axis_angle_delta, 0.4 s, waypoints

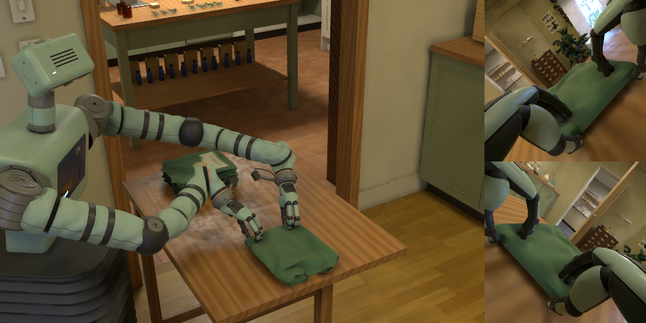R 564 68 22, 30 -7 -95, 70 -66 27, 30, tips 12 18 105, 18 61 106, 4 61 105. L 655 134 21, -2 -31 -95, -42 87 -28, 30, tips 13 -18 104, 18 -60 105, 4 -61 105. Base. Camera 709 -1202 903, -11 88 -45, 99 10 -5

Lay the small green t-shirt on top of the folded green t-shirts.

right position: 0.1 0.0 -0.3; gripper: 3.0; thumb: 0.0 0.0 -0.1; index: 0.0 0.0 0.0; middle: 0.0 0.0 0.0
left position: 0.0 0.0 -0.4; gripper: 3.0; thumb: 0.0 0.0 0.0; index: 0.0 0.1 0.0; middle: 0.0 0.1 0.0
base: 0.0 0.0 0.0
